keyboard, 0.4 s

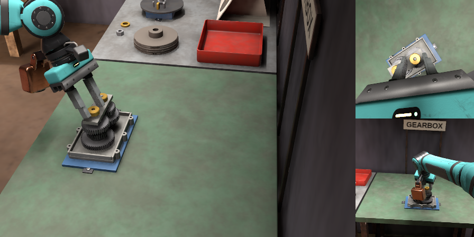R -204 602 810, 38 89 -23, -51 0 -86, 40. Camera 1563, -1 62 79, 100 1 0

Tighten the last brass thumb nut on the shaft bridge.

> s1 i3 q6 j6
